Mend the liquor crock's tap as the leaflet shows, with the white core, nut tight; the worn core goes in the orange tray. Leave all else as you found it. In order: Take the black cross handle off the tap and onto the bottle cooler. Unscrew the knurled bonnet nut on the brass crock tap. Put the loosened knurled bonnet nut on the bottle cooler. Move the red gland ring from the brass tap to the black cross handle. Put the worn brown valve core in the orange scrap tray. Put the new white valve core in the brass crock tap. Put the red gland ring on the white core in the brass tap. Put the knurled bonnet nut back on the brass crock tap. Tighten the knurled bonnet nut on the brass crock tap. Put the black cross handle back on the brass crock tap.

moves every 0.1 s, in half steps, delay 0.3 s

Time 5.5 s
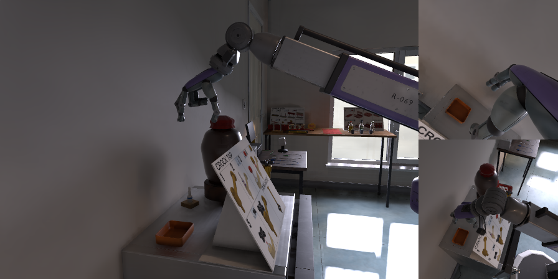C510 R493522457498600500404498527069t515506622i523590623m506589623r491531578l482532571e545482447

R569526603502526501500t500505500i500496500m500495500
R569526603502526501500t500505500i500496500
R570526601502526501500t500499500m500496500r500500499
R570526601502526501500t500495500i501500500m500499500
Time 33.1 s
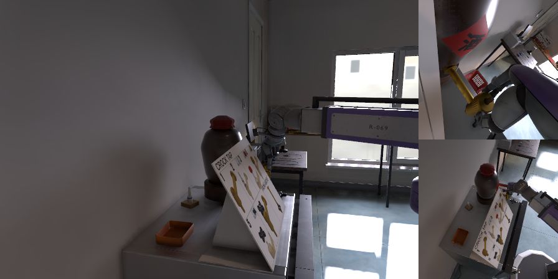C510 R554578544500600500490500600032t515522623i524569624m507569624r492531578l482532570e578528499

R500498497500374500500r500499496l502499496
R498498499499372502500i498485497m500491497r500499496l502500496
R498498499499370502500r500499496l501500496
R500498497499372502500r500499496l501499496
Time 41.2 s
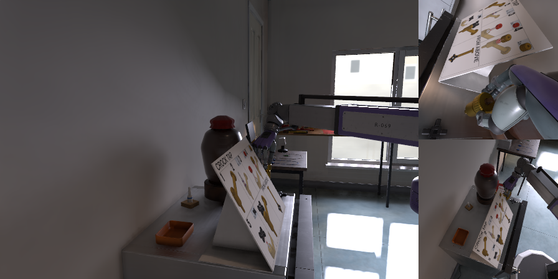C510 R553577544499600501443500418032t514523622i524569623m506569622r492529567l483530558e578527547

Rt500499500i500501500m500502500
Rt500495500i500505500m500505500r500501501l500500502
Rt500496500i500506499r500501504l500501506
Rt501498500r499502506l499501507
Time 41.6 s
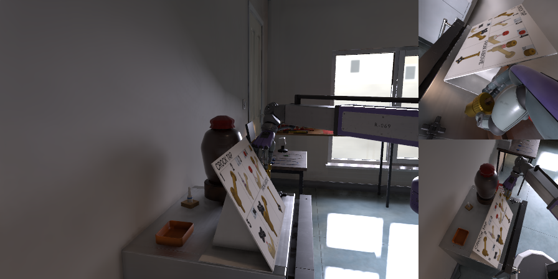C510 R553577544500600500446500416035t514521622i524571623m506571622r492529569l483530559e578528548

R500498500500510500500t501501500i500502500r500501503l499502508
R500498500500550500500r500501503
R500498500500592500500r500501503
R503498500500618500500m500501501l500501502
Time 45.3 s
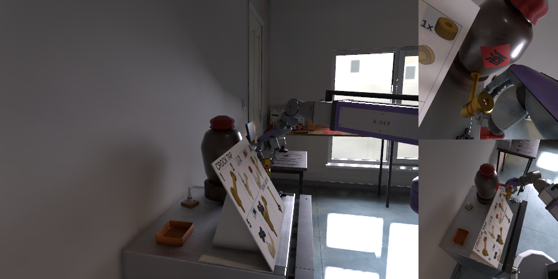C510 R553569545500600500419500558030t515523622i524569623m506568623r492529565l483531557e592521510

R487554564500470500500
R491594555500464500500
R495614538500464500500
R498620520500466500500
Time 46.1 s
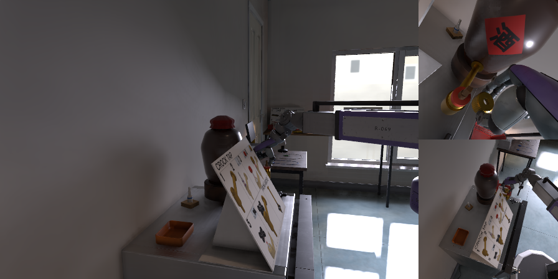C510 R551591559500600500404500527030t515523622i524569623m506568623r492529565l483531557e590539533

hold
R501504498
hold
hold
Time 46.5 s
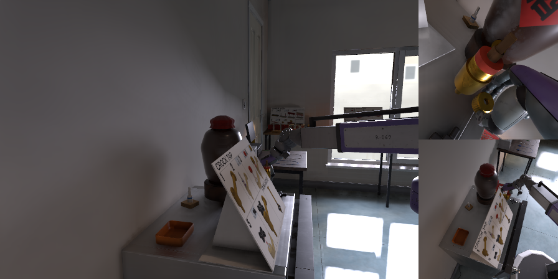C510 R551604559500600500402500519030t515523622i524569623m506568623r492529565l483531557e591550535

R500508500
R500516500
R498520499
R500518500t502515496i498490498m500494498
R500510500502498501500t501505499i499497499m500498499
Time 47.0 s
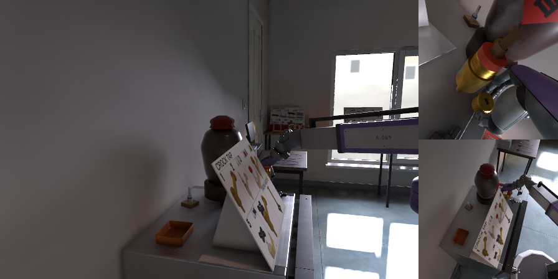C510 R551605559500600500402500519030t515523622i524569623m506568623r492529565l483531557e591551535

Rt500499500i500501500m500501500r499500500
Rr500500499
Ri500501500m500501500r501500500
Rt500499500m500501500r500500499
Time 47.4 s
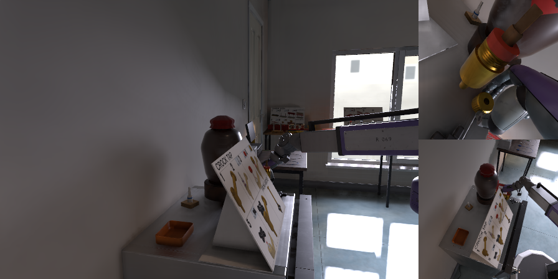C510 R551608559500600500402499518033t515522622i524570623m506569623r492529565l483531557e591553536

Rt500497500i500503500m500503500
Rt500493500i500507500m500507500r499500503l500499503
Ri500508500m500508500r499501507l499500505
Rt500497500m500506500r499501505l499501510
Rr500500503
R501486498t500501500r500501507
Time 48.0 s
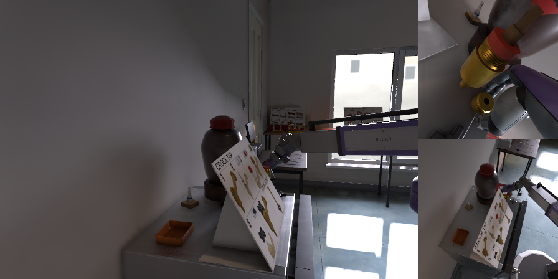C510 R551608559500600500402499518044t515517622i524576623m506575623r492529567l483530558e591553536

R501470498r500502506l500501506
R501448496t500504500i500496500m500496500
R503430492t500505500i500495500m500495500
R508412486500498500500i500495500m500495500
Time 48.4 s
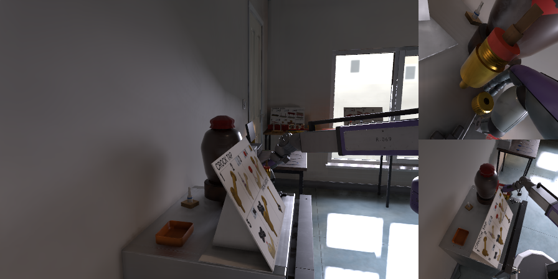C510 R551607559500600500402499518049t515515622i524579623m506579623r492530575l482532567e591552535

R513398478i500496500m500497500
R516390470t500502500m500498500
R515392464t500499500
R508396457t500505499i499496499m500497499r500499498l501500499
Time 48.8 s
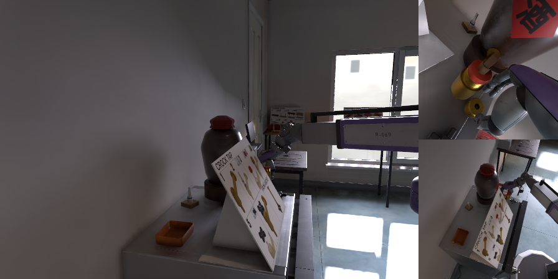C510 R551593557500600501402499518039t515520622i524574623m506574623r492532578l482532571e592539533

R504404449t500501500i499500500m500500501r499500500l501500500
R500434451t500502500i500499500m500499500
R498474462t500499500i500502500m500501500
R496520478t500501500
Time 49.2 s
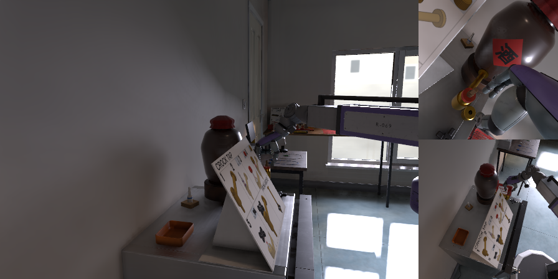C510 R554573551499600501402499517034t515522621i524570623m506571622r492531577l482532570e594522525

R497552490i500501500m500501500
R500558497
R500546500i500501500
R501524498t500503500i500498500m500497500
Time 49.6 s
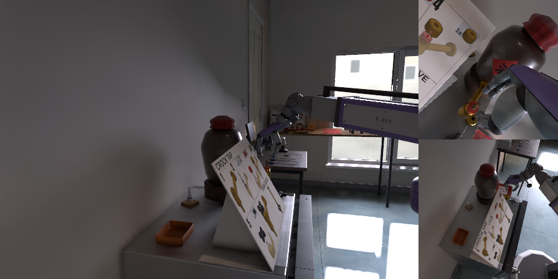C510 R553570544500600501402500517034t515523622i523572623m506572623r491532578l482532570e594523521

R501512498t500506500i500494500m500493500
Rt500509500i500491500m500490500
Rt500509500i500490499m500496500
Rt500498500i500496500m500501500
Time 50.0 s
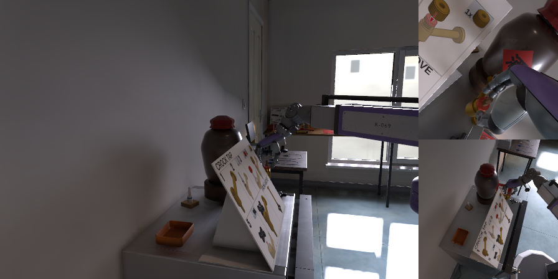C510 R553578544500600500402499517031t515525622i524571623m506570623r491532578l482532570e594528521

Rt500501499i500501500m500498499
Rt501507498i499498500m500495499r500499498l501500499
R500494500t501509498m500495499r501499496l502499496
R500478500t500506498m500497499
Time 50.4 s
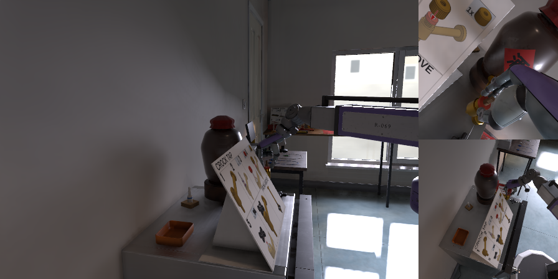C510 R553578544500600500402499517022t515528622i524564623m506566623r491532578l482532570e594528521

R500460500t500506498i500496499m500496499r500499496l502499496
R501442498t500507498m500495498r500499496l501499496
R504438501500502500500r500499496
R511450508500510500500t500508498r500499496l501500497
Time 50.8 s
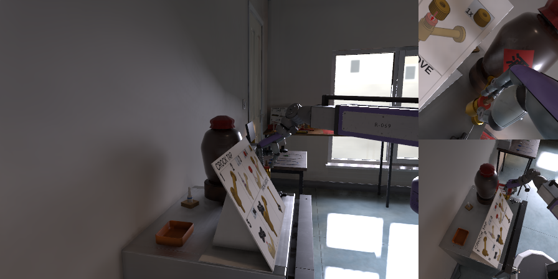C510 R553576544500600500402499517020t516530622i523565623m506565623r492531575l483531567e594525521

R522472518500520500500r500499496l501500497
R530498524500530500500r500499496l501500497
R531514525500536500500r500499496
R529530521500540500500t500509497i499496499r500499496l501501498
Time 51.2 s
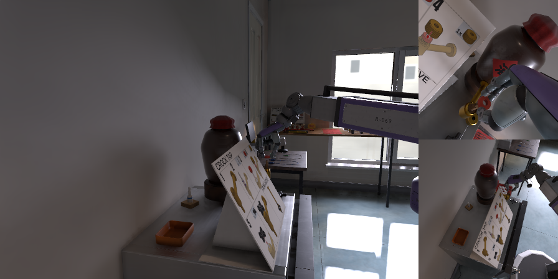C510 R555566545500600501402499521019t516530622i524564623m506564623r492529571l483530562e596518521

R526538516500540500500t501510497m500495498r500500496
R523546509502540501500t501511497i499495499m499494498l500501499
R519552504503540500500r500500497l500501499
R516558502501540498500
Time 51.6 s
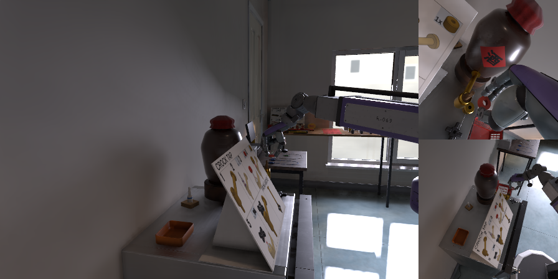C510 R560569550500600500410500543019t515530622i524564623m506564623r492528567l483530558e599522518

R514560500501540498500m500494498r499500497
R516562499500540500500
R516564499500540500500
R514566498500540500500
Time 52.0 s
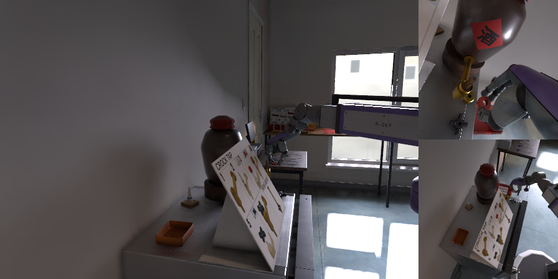C510 R564579551500600500424500565019t516531622i524564623m506564623r492528564l483531557e600530513

R511566498501538498500
R510562497501530498500
R508552499501522498500
R504532498
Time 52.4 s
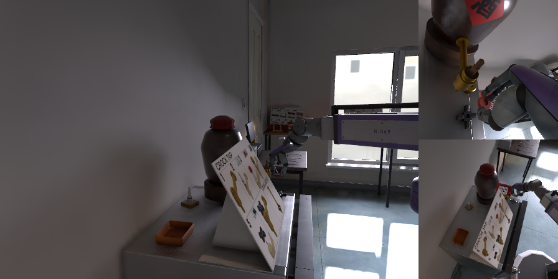C510 R567592551499600500444500583019t516530622i524564623m506564623r492529564l483531556e598541508

hold
hold
hold
R502512497t499510497
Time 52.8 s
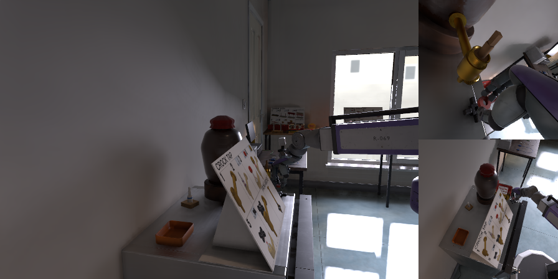C510 R568601551500600500455500589019t516530622i524564623m506564623r492529564l483531556e597546506

R505524493500498500500
R506528495
R502522497t500508498i499496499m500495498r500500499
R501514498500498500500t500503499i500499499m500498499
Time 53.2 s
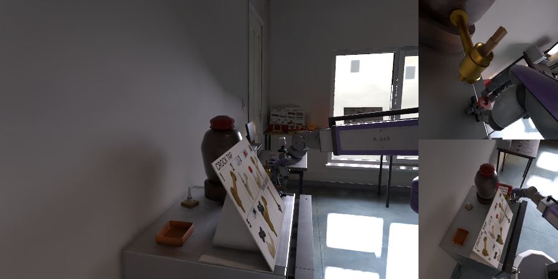C510 R568603550500600500455500589019t515530622i524564623m506564623r492529564l483531556e597548506

Rt501500500i500501500m500501500r499500500l499500500
R500498500500498500500t501500500r499500500l499500500
Rt500499500i500501500m500501500r500500499l501500500
Ri500501500m500501500r501500500l501500500
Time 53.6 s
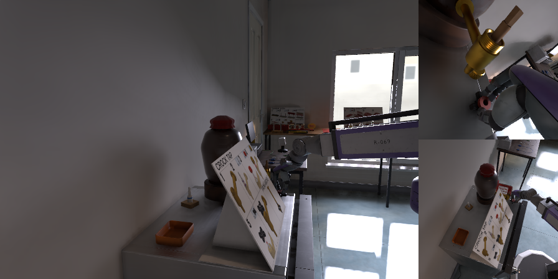C510 R569606550500600500454500589021t515529622i524565623m506565623r492528564l482531556e598551506

Rt500497500i500503500m500503500
Rt500494500i500507500m500508500r500500503l500500502
Rm500507500l500500508
R500490500r499501509l500500510
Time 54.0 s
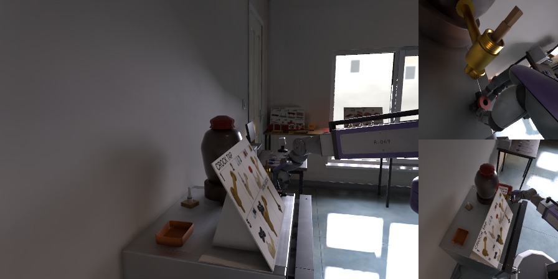C510 R568606550500600500453500588024t515528622i524567623m506567623r492528564l482531556e598551506

R500474500r499501506l500501510
R501464498r500501504l500501506
R501460498r500501503l501501504
R500470500r500501503l500501502
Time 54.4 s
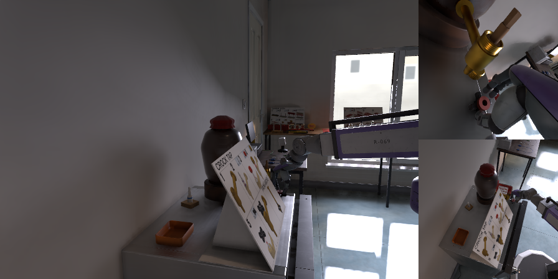C510 R568604550500600500453500588036t515523622i524573623m506573623r492529573l482531565e598549506

R500484500r500501503l500501502
Rl500501502
hold
hold
